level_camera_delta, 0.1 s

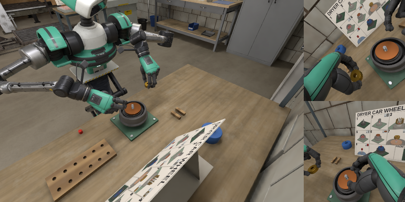R -136 448 484, 48 67 57, 76 0 -65, 28, tips 15 25 125, 23 68 126, 6 68 126, -10 41 66, -21 39 60. L -19 453 620, 0 100 0, -56 0 83, 28, tips 15 -23 124, 24 -65 125, 6 -67 125, -10 -42 56, -22 -42 51. Base. Camera 1471, 0 68 74, 100 0 0

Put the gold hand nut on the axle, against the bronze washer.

R500500500t500500500m500500500r500500499l500500500 L500500500500500500485t502479494i498510497m500511496r499500501l501501501 B503504483
